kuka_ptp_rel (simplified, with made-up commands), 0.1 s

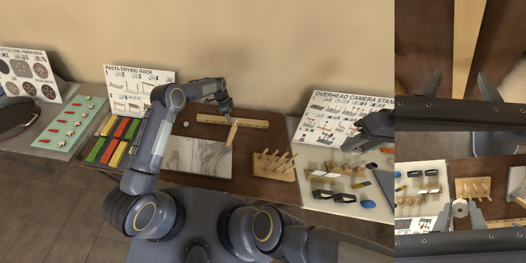R joints 12 -12 -3 96 -20 90 -17, 292 -390 373, 0 0 -100, -1 100 0, 31. L joints -14 74 11 48 -7 57 -69, 624 -88 78, 1 -42 -91, 100 2 0, 64. Torso joints 530. Base. Camera 43 10 731, 55 9 -83, 16 -99 0

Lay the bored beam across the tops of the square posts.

R: GRIP(19.2)
L: PTP_REL {A1 -0.07, A2 0.98, A3 -0.03, A4 -0.59, A5 -0.05, A6 -0.39, A7 -0.04}
